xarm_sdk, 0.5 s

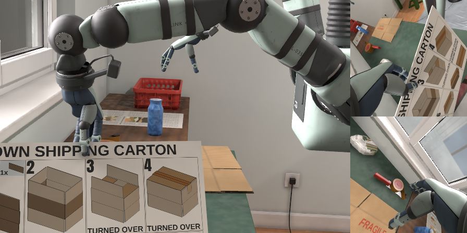R 435 -354 1073, 0 0 -100, 100 0 0, 81, tips 13 -10 103, 18 89 104, 3 89 105, -11 90 102. L 559 362 1012, 3 40 -91, 17 90 40, 1, tips 16 -33 104, 18 -49 105, 3 -44 105, -10 -40 100. Base. Camera 355 1228 1274, 5 -97 -22, -100 -7 4
right.set_servo_cartesian([435.1, -354.3, 1072.8, -180.0, -0.1, 90.0])
right.set_gripper_position(850)
right.move_thumb(12.5, -10.3, 103.3)
right.move_index(17.8, 89.0, 104.3)
right.move_middle(3.3, 89.5, 105.3)
right.move_ring(-10.6, 89.9, 102.2)
left.set_servo_cartesian([558.5, 362.4, 1012.1, 156.2, -2.3, 170.6])
left.set_gripper_position(8)
left.move_thumb(16.1, -33.5, 103.8)
left.move_index(17.6, -49.5, 104.7)
left.move_middle(2.9, -44.1, 105.0)
left.move_ring(-10.3, -40.3, 100.1)
base.move(0.0, 0.0, 0.0)

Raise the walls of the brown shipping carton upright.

right.set_servo_cartesian([435.4, -354.2, 1072.8, -180.0, -0.2, 90.0])
left.set_servo_cartesian([558.7, 362.5, 1012.1, 156.2, -2.2, 170.6])
left.set_gripper_position(388)
left.move_thumb(12.8, -15.4, 104.8)
left.move_index(17.6, -66.3, 104.8)
left.move_middle(3.0, -63.1, 105.6)
left.move_ring(-10.3, -63.7, 102.3)
base.move(-0.1, -0.1, 0.0)
